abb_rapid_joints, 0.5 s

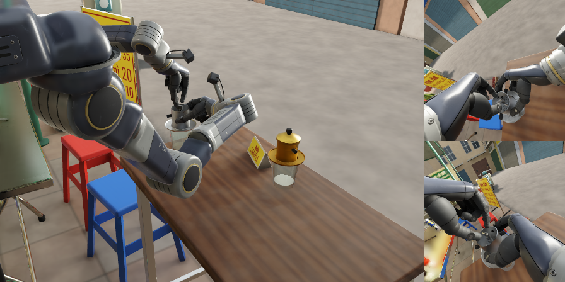R joints -13 44 -4 48 69 -75 -9, 530 133 937, -55 69 -47, 78 63 0, 49, tips 16 15 124, 24 79 125, 7 79 125, -10 43 56, -22 42 51. L joints 34 78 -86 102 41 -94 84, 525 137 986, 0 0 -100, -93 -36 -1, 7, tips 15 -31 124, 16 -63 125, 7 -43 74, -10 -40 66, -21 -40 59. Torso joints 600. Base. Camera -131 -725 1437, 59 65 -48, 74 -67 0
T_ROB_R: MoveAbsJ [-12.7,44.0,-4.3,48.3,69.2,-74.6,-9.1], vmax, fine, tool0;
T_ROB_R: g_MoveTo 48.9;
T_ROB_R: Set_thumb [15.7,14.8,124.2];
T_ROB_R: Set_index [23.9,78.6,125.2];
T_ROB_R: Set_middle [6.8,78.8,125.5];
T_ROB_R: Set_ring [-10.3,42.7,55.6];
T_ROB_R: Set_little [-21.9,41.7,51.2];
T_ROB_L: MoveAbsJ [34.0,77.8,-85.8,102.1,41.3,-93.9,84.3], vmax, fine, tool0;
T_ROB_L: g_MoveTo 6.6;
T_ROB_L: Set_thumb [14.7,-31.1,124.4];
T_ROB_L: Set_index [15.6,-62.5,125.1];
T_ROB_L: Set_middle [6.7,-43.0,73.5];
T_ROB_L: Set_ring [-9.9,-40.1,66.1];
T_ROB_L: Set_little [-21.2,-39.6,59.1];
Set_torso [600.3];
Set_base [0.0,0.0,0.0];

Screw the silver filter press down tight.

T_ROB_R: MoveAbsJ [-12.7,44.0,-4.3,48.2,69.1,-74.6,-9.2], vmax, fine, tool0;
T_ROB_R: g_MoveTo 34.4;
T_ROB_R: Set_thumb [15.4,38.9,119.3];
T_ROB_R: Set_index [22.4,66.1,123.9];
T_ROB_R: Set_middle [6.3,67.2,122.6];
T_ROB_R: Set_ring [-10.4,43.0,55.2];
T_ROB_R: Set_little [-21.3,41.3,52.1];
T_ROB_L: MoveAbsJ [34.3,76.0,-87.5,101.5,39.4,-92.1,84.2], vmax, fine, tool0;
T_ROB_L: g_MoveTo 0.0;
T_ROB_L: Set_thumb [14.8,-38.1,124.9];
T_ROB_L: Set_index [15.5,-58.6,125.1];
T_ROB_L: Set_middle [6.6,-43.2,73.2];
T_ROB_L: Set_ring [-9.9,-40.1,67.0];
T_ROB_L: Set_little [-21.8,-39.7,59.1];
Set_base [0.1,0.0,0.0];
